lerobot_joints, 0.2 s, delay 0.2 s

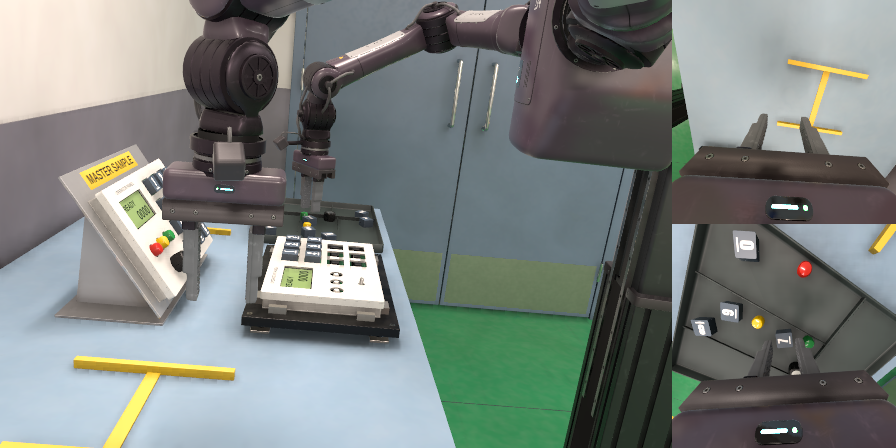R joints 97 53 -125 81 -61 9 -106, 510 -376 52, 0 1 -100, 71 -71 -1, 33. L joints 115 69 -125 103 -76 6 -133, 445 382 150, 0 0 -100, 97 26 0, 46. Torso joints 778. Base. Camera 263 893 378, 14 -95 -27, -98 -17 9
{"right_j1.pos": 96.8, "right_j2.pos": 52.9, "right_j3.pos": -125.2, "right_j4.pos": 81.2, "right_j5.pos": -60.9, "right_j6.pos": 8.7, "right_j7.pos": -105.8, "right_grip.pos": 30, "left_j1.pos": 114.9, "left_j2.pos": 68.9, "left_j3.pos": -125.4, "left_j4.pos": 102.8, "left_j5.pos": -76.3, "left_j6.pos": 5.7, "left_j7.pos": -132.9, "left_grip.pos": 42, "t1.pos": 778.2, "forward.pos": 0.0, "left.pos": 0.0, "turn_left.pos": 0.0}

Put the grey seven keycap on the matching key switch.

{"right_j1.pos": 95.0, "right_j2.pos": 52.3, "right_j3.pos": -125.5, "right_j4.pos": 80.6, "right_j5.pos": -59.2, "right_j6.pos": 7.5, "right_j7.pos": -106.0, "right_grip.pos": 33, "left_j1.pos": 114.9, "left_j2.pos": 68.9, "left_j3.pos": -125.4, "left_j4.pos": 102.8, "left_j5.pos": -76.2, "left_j6.pos": 5.7, "left_j7.pos": -132.9, "left_grip.pos": 42, "t1.pos": 778.2, "forward.pos": -0.1, "left.pos": 0.0, "turn_left.pos": 0.0}
